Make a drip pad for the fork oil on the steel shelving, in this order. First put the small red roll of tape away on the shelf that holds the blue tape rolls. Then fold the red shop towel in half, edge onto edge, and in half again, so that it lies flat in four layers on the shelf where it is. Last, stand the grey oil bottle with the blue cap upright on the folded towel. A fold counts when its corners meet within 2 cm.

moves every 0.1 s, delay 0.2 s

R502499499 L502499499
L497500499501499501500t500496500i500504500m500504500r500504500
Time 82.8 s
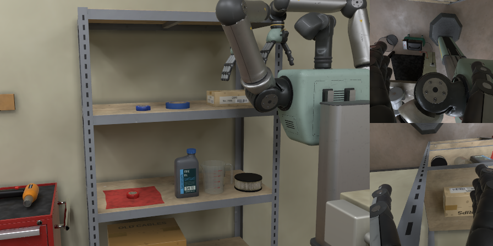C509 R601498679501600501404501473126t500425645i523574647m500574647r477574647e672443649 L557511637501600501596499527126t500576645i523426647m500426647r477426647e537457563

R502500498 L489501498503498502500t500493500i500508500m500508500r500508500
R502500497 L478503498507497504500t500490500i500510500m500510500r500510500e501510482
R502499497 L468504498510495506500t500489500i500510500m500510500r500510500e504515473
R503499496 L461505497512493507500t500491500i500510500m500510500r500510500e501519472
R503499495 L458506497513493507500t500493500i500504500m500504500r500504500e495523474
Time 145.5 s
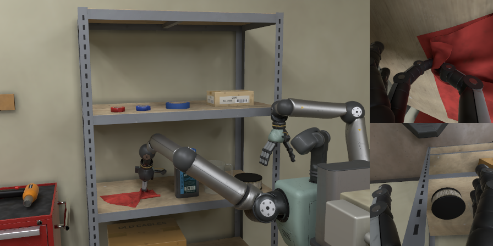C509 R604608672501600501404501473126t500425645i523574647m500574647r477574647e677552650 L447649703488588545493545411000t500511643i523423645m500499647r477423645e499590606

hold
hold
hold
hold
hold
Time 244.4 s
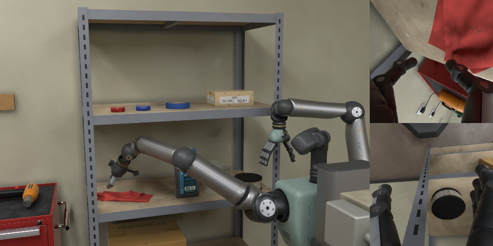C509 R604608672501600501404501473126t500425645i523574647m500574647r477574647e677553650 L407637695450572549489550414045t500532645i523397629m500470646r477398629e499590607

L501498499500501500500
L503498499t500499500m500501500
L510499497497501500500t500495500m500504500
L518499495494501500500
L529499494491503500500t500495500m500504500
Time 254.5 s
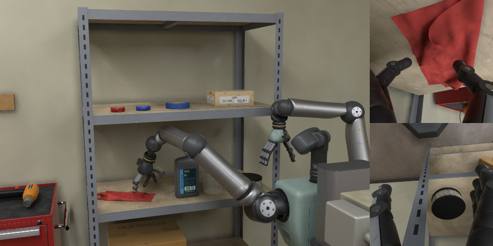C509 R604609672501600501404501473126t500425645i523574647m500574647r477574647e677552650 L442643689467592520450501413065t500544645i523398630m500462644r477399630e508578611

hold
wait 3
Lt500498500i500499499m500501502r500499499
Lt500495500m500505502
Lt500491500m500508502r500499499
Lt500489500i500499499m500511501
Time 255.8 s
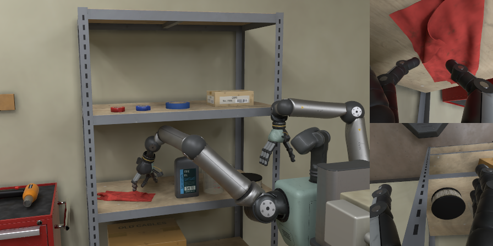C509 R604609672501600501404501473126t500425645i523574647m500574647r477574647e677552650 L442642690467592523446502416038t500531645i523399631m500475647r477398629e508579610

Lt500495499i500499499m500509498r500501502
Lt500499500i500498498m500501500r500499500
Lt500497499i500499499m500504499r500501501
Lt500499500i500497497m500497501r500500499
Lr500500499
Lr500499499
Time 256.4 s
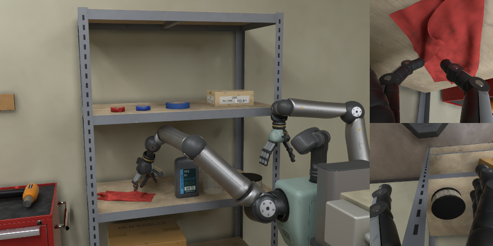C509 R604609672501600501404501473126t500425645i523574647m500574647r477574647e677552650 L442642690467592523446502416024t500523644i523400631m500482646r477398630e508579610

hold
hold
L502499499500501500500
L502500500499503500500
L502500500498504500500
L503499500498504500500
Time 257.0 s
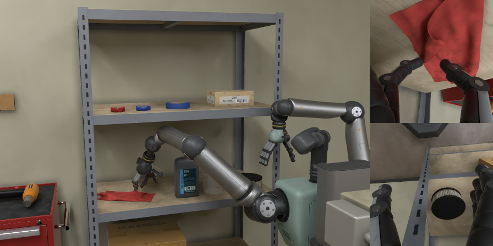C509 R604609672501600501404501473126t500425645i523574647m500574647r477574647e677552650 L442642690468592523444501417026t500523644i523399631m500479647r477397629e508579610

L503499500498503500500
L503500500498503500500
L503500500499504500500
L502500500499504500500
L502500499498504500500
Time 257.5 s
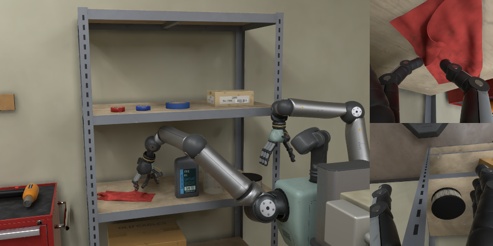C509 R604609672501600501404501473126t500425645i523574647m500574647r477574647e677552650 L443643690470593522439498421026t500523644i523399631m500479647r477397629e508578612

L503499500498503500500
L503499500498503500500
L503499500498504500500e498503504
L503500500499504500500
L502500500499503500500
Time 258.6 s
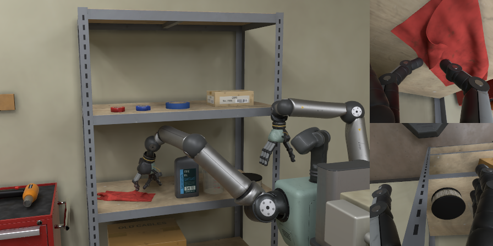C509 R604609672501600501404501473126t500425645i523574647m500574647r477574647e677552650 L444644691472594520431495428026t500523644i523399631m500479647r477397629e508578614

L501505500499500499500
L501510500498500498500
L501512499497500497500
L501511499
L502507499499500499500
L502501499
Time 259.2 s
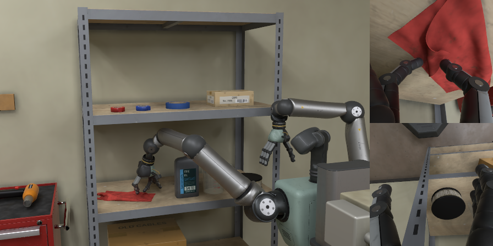C509 R604609672501600501404501473126t500425645i523574647m500574647r477574647e677552650 L444649691475595517431495428026t500523644i523399631m500479647r477397629e508580617

hold
hold
L501498499502500498500i500498498m500502500
L500498499504500496500t500496500m500505500
Lm500505500
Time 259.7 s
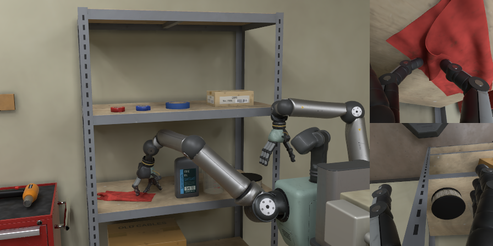C509 R604609672501600501404501473126t500425645i523574647m500574647r477574647e677552650 L444650691476596517431495428026t500523644i523399631m500479647r477397629e507580617

L501498499m500505500
Lt500496501m500505500
Lt500496501m500505500
Lt500496500m500505500
Lt500495500m500505500
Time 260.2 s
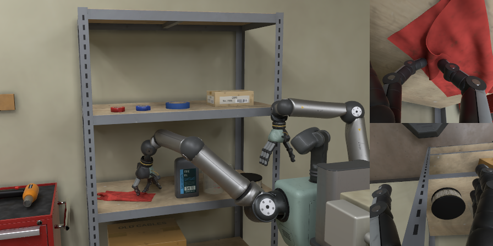C509 R604609672501600501404501473126t500425645i523574647m500574647r477574647e677552650 L444649691479596520431500428013t500518645i523400632m500487647r477397629e506581615

Lt500494500m500505500
Lm500506500
Lt500495500m500506500
Lt500494500m500506500
Lm500506499
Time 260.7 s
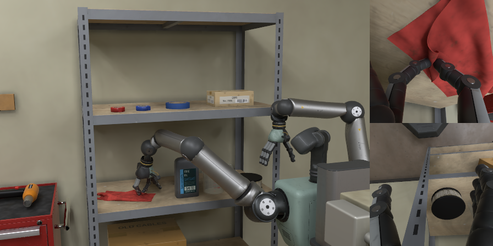C509 R604609672501600501404501473126t500425645i523574647m500574647r477574647e677552650 L444649691479596520431500428000t500512646i523400632m500494648r477397629e506581615

Lt500493499
Lt500488494i500498499m500518491r500502502
Lt500478488i500501501m500532480r500506505
Lt500471482i500505504m500542469r500506505
Li500506505r500506505
Li500506505r500506505
Li500506505r500507505
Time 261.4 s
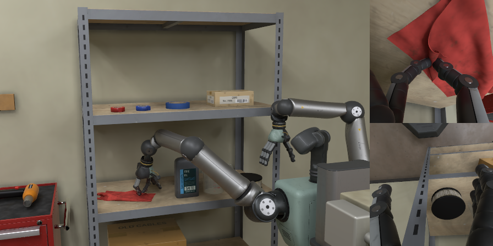C509 R604609672501600501404501473126t500425645i523574647m500574647r477574647e677552650 L444649691479596520431500428000t500510646i523401633m500494648r477402633e506581615

Li500506504r500507505
L502496498502501501500r500507504
L502493496503501503500i500503502r500507504
L502492495504501503500i500504502r500506504e496503484
L502491495504501503500i500504502r500506503e495504483
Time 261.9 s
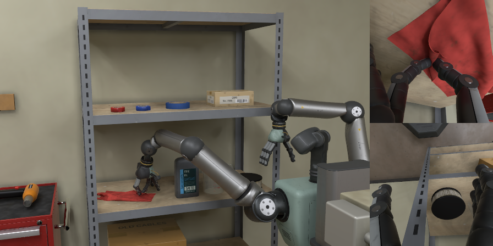C509 R604609672501600501404501473126t500425645i523574647m500574647r477574647e677552650 L444649690478595522430500428000t500510646i523411640m500494648r477412640e506581612

L503492495504502503500i500503502
L503491495504502503500i500504502r500502501
L503491494504502504500r500503501
L505491493504502504500i500502501
L506491492504503503500i500502501
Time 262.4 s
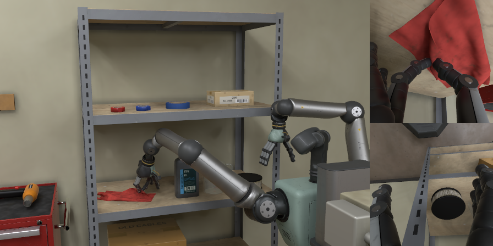C509 R604609672501600501404501473126t500425645i523574647m500574647r477574647e677552650 L444644688473592529428501430000t500510646i523417643m500494648r477419644e504582601

L506491491504504503500i500502501
L505492492504503503500
L505493493503503503500
L504496496i500501500
hold
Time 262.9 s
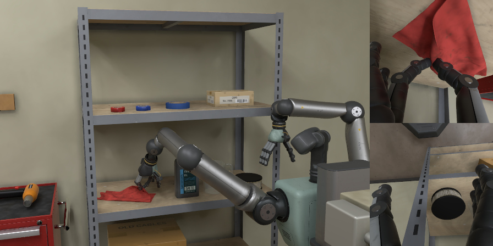C509 R604608671501600501404501473126t500425645i523574647m500574647r477574647e677552650 L446640684470588538424502435000t500510646i523419644m500494648r477422645e503585590

L501498500i500502500
Li500502501
L501498499501500500500
L502499499
L504500499499502500500
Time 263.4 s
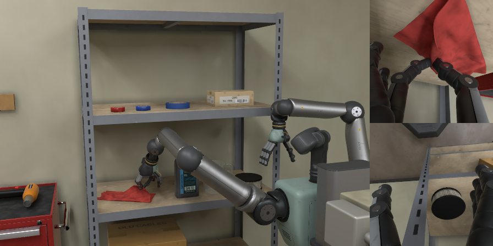C509 R604609672501600501404501473126t500425645i523574647m500574647r477574647e677552650 L447640684469587538424502435000t500510646i523422645m500494648r477422645e503585589

L507500500498504500500
L509500501498505500500
L509501501498506499500
L508502501498506499500
L507502502498505499500
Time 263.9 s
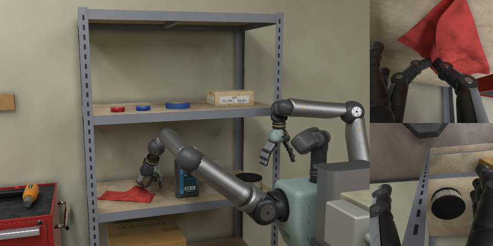C509 R604609672501600501404501473126t500425645i523574647m500574647r477574647e677552650 L449640684471588538421501439000t500510646i523422645m500494648r477422645e503585589

L507503502497505499500
L505505503496505498500
L504507504496504498500
L503508504496504498500
L503508504496504498500
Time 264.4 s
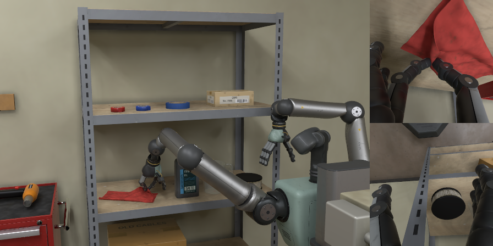C509 R604608672501600501404501473126t500425645i523574647m500574647r477574647e677552650 L452643686478591535414500448000t500510646i523422645m500494648r477422645e504583594

L503508504496503498500
L502507504496503498500
L502506504497503498500
L502503502498502499500
hold
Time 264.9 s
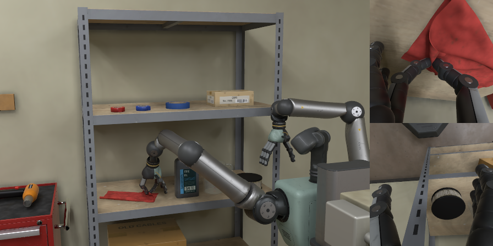C509 R604609672501600501404501473126t500425645i523574647m500574647r477574647e677552650 L453648688484594530411499454000t500510646i523422645m500494648r477422645e504582601

hold
hold
hold
L501499499
L500499499
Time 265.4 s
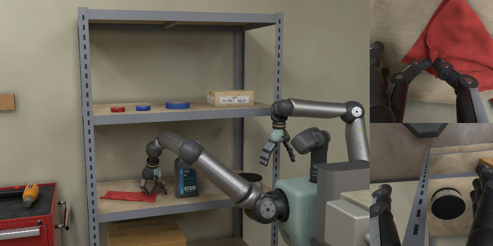C509 R604609672501600501404501473126t500425645i523574647m500574647r477574647e677552650 L454649689485595528411499455000t500510646i523422645m500494648r477422645e504582603

hold
L501499499
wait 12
Lt500474485i500499499m500539473
L502498499t500498500i500491495m500513494r500492496
Lt500542506i500486492m500463506r500483491
Lt500561501i500481489m500434499r500482489
Lt500558497i500484489m500434497r500484488
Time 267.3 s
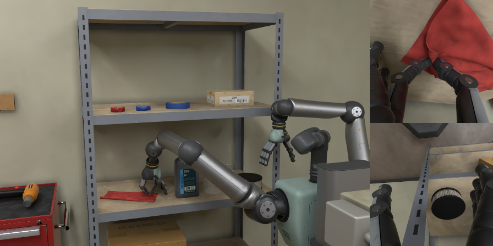C509 R604609672501600501404501473126t500425645i523574647m500574647r477574647e677552650 L453649688485595528411499455000t500511646i523420644m500494648r477420644e504582603

Lt500547487i500489491m500455490r500491492
Lt500531486i500496496m500484494r500491492
Lt500511495m500496498
Lt500500501r500496496
L502498500t500494503m500501501r500496496
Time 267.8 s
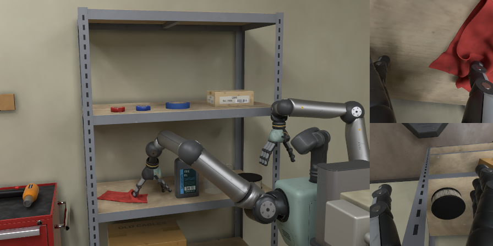C509 R604609672501600501404501473126t500425645i523574647m500574647r477574647e677552650 L453649688485595528411499455126t500580642i523402633m500425646r477401632e504582603

L502498500r500498498
L502498500
L502497499
L501495498501502500500
L501492498502504501500
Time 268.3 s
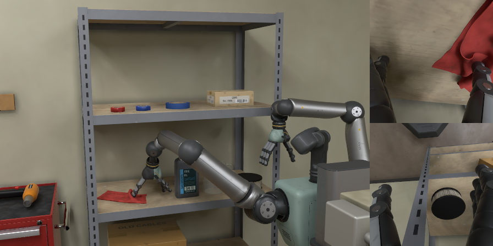C509 R604609672501600501404501473126t500425645i523574647m500574647r477574647e677552650 L454649689485595528411499455126t500576645i523403634m500425647r477400632e504582603

L500491497502505501500
L499492497501504501500
L497494498501504501500
L494495499501504501500
L492496499501504501500
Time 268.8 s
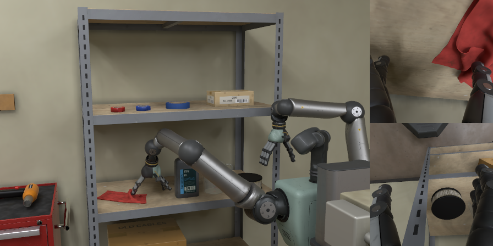C509 R604608671501600501404501473126t500425645i523574647m500574647r477574647e677552650 L453646688486594532408499462126t500575645i523403634m500426647r477401632e505581600

L492497498501504501500
L493497498501504501500
L493496498501504500500
L493496499502503500500
L492497499502504501500
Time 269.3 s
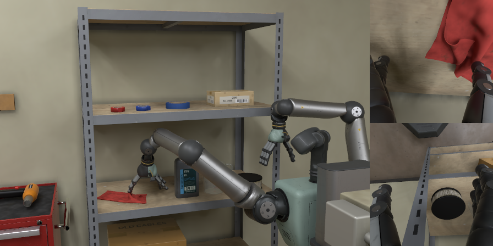C509 R604609672501600501404501473126t500425645i523574647m500574647r477574647e677552650 L449644687487593534405498468126t500575645i523403634m500426647r477401632e504582601

L492497498501504501500
L493496498501504501500
L493496498501504501500
L493497498501504501500
L492497499501503501500
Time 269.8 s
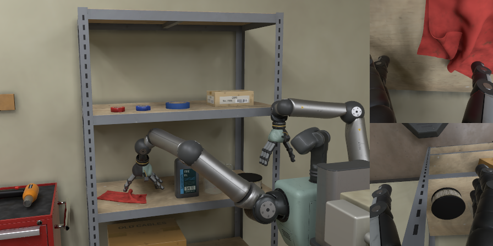C509 R604609672501600501404501473126t500425645i523574647m500574647r477574647e677552650 L443643687489592537403498476126t500575645i523403634m500426647r477401632e504582602

L492497499502503501500
L492498498502504501500
L493498498501504501500
L493498498501503501500
L493498499501503501500
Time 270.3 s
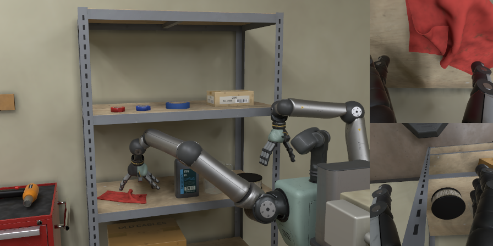C509 R604609672501600501404501473126t500425645i523574647m500574647r477574647e677552650 L438642686491591540401497483126t500575645i523403634m500426647r477401632e503583604

L493499499501503500500
L492498498501503500500
L492498498501503501500
L493498499501503501500
L493498499501503501500
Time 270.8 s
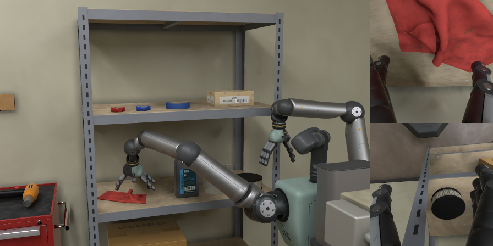C509 R604609672501600501404501473126t500425645i523574647m500574647r477574647e677552650 L434642686492590542401497489126t500575645i523403634m500426647r477401632e502585607

L493498498501504501500
L493499498502503501500
L494498498501502501500
L497499499501502500500
hold
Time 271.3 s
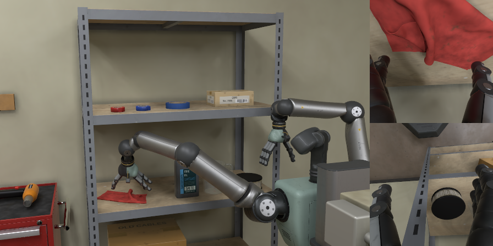C509 R604609672501600501404501473126t500425645i523574647m500574647r477574647e677552650 L429642686494589544400495495126t500575645i523403634m500426647r477401632e501586610

L501498499500500500500
L501498499
hold
hold
L502499497500501500500t500499500i500495495m500501500
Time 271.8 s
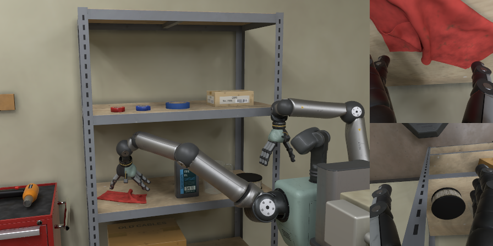C509 R604609672501600501404501473126t500425645i523574647m500574647r477574647e677552650 L428641686494589545400495497126t500575645i523403634m500426647r477401632e501586610

L503500494499502500500t500495500m500504500
L503500493498503499500t500492500m500508500
L503500494498503499500t500490500m500510500
L503500494499503500500t500490500m500510500
L503500494499503500500t500491500m500510500
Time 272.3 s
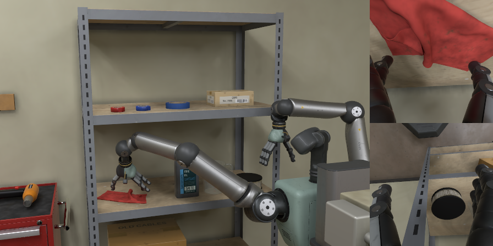C509 R604608672501600501404501473126t500425645i523574647m500574647r477574647e677552650 L429642683497590543400496501116t500568645i523402633m500434647r477401632e502586611

L503500493498503499500t500493500m500509500
L503500493498503499500t500494499m500503499
L503500494498503499500t500495499m500503499
L503500494498503499500t500498501i500496496m500509501r500498498
L503500494499503500500t500504500i500495496m500501500r500497497
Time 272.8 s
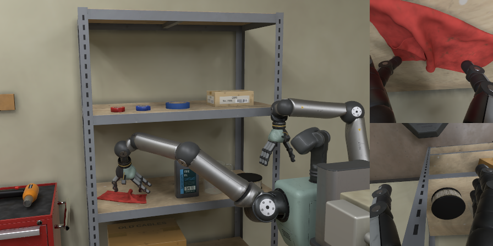C509 R604609672501600501404501473126t500425645i523574647m500574647r477574647e677552650 L430643680501592540400498506094t500557645i523402633m500445647r477401632e502585612

L503501493499503500500t500501500m500499500
L503502493498503499500t500497500m500503500
L502503495497503499500t500487501i500500499m500518500r500499499
L502505497496502500500t500497500i500498498m500501500r500496496
L502508498495501500500m500493499r500496496
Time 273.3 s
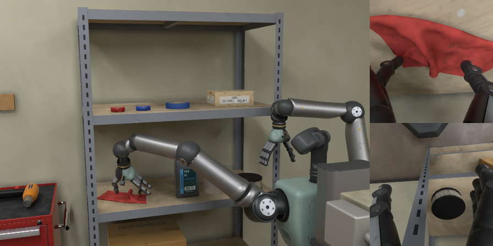C509 R604608671501600501404501473126t500425645i523574647m500574647r477574647e677552650 L431644677504593536401500512084t500555646i523399631m500453647r477402633e503585613

L502509499495500500500r500496496
L501509499495500500500t500502499
L501508499495500500500i500497497m500498500
L501507500496500500500i500497497r500493494
L502504500498500500500
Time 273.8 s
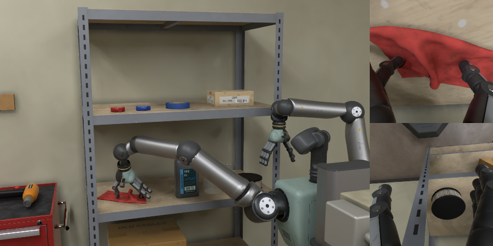C509 R604609672501600501404501473126t500425645i523574647m500574647r477574647e677552650 L431650677505596527401501513090t500554645i523400631m500447646r477402633e503586619

Lr500496496
hold
hold
Lt500500501
Lt500503501m500494500
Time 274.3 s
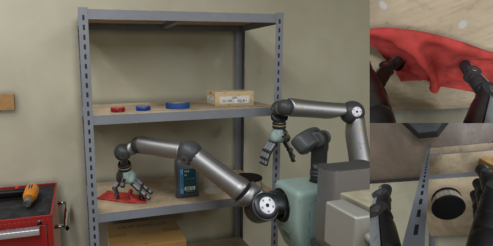C509 R604609671501600501404501473126t500425645i523574647m500574647r477574647e677552650 L431650677503597526401500513091t500555644i523400631m500447647r477401632e503586620

Lt500500502
Lt500498502m500494500
Lt500498503m500495500
Lm500495500
Lt500501502m500495500
Lt500506500m500496500
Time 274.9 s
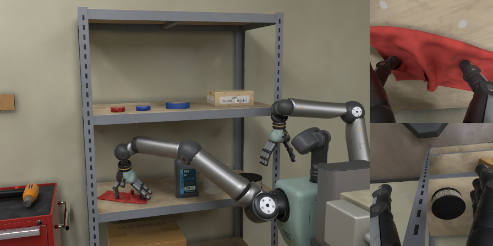C509 R604608671501600501404501473126t500425645i523574647m500574647r477574647e677552650 L431650677503597526401500513099t500556647i523400631m500439647r477402633e504586620

Lt500512498m500496500
Lt500517495m500496500
Lt500519494
L501503498t500510497
Lt500503500
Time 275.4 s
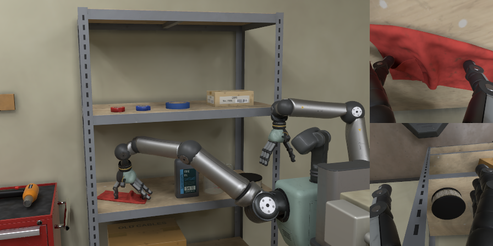C509 R604609672501600501404501473126t500425645i523574647m500574647r477574647e676552650 L431650677503597526401500513118t500568645i523400631m500432647r477402633e503586620

Lt500498502
Lt500497502
hold
hold
hold
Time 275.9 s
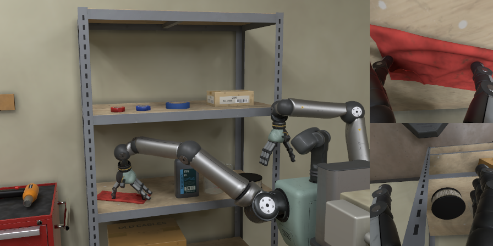C509 R604608672501600501404501473126t500425645i523574647m500574647r477574647e677552650 L431650677504597526401500513125t500574644i523400631m500431647r477402633e503586620

hold
L502503499
hold
L501503498499502499500
L501503497499505499500
L500503496499507499500
L500503496499509499500
L500503496498510499500
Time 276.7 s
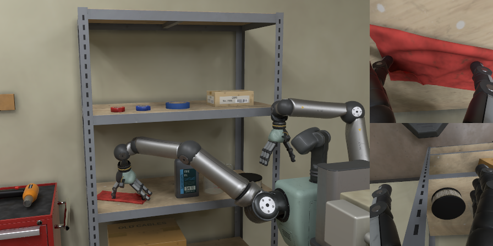C509 R604608672501600501404501473126t500425645i523574647m500574647r477574647e677552650 L430650677504597525401500517125t500573644i523400631m500431647r477402633e503586621

L500503497498510499500
L500503497499510499500
L500503496499510499500
L500503496499510499500
L500503496498510499500
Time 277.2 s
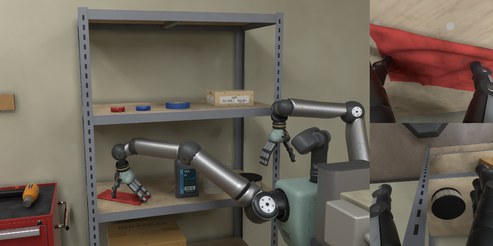C509 R604609672501600501404501473126t500425645i523574647m500574647r477574647e677552650 L430650675507597521406500534125t500573644i523400631m500431647r477402633e504588624

L500503496498510499500
L501503497499510499500
L501503497499511499500
L501503496498510499500
L500503496498510500500
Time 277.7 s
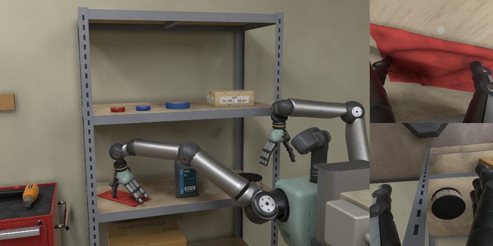C509 R604609672501600501404501473126t500425645i523574647m500574647r477574647e677552650 L429650674510598517415500552125t500573644i523400631m500431647r477402633e503590627

L501503496499510499500
L501503496499511499500
L500503496498510500500
L500503497498510500500
L501503497499510500500
